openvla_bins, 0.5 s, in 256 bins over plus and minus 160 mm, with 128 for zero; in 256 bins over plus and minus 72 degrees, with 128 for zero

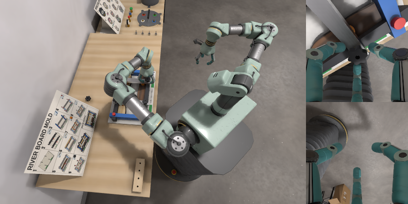R 340 -284 1055, 1 44 90, 91 -37 17, 64, tips 0 -40 147, 35 20 147, -35 20 146. L -37 -156 1076, 2 43 90, 19 -89 42, 50, tips 0 33 146, 29 -17 146, -29 -16 146. Base. Camera 1002, -1 -43 -90

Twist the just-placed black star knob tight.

128 128 128 128 128 128 115 128 128 128 128 128 128 128 128 128 128 128 128 127 84 37 89 128 128 128 128 128 128 128 128 128 128 128 128
